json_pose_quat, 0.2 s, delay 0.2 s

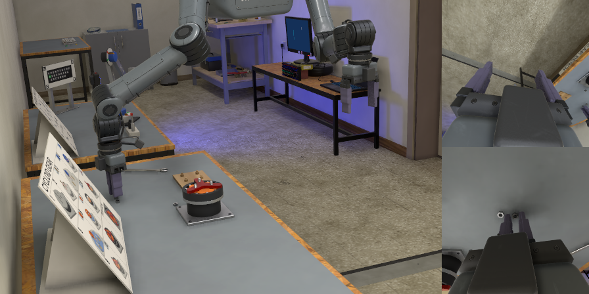R 169 -634 875, 0 1 -100, -100 -1 0, 18. L 539 -4 1080, 0 0 -100, 0 -100 0, 94. Base. Camera 1768 -1245 1488, -82 50 -28, 54 84 -7
{"right": {"position": [0.169, -0.634, 0.875], "rotation": [0.000, -0.710, 0.704, 0.004], "gripper": 0.018}, "left": {"position": [0.539, -0.004, 1.080], "rotation": [0.000, 1.000, 0.000, 0.000], "gripper": 0.094}, "base": [0.000, 0.000, 0.000]}

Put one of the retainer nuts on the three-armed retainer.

{"right": {"position": [0.169, -0.635, 0.863], "rotation": [0.000, -0.710, 0.704, 0.003], "gripper": 0.000}}
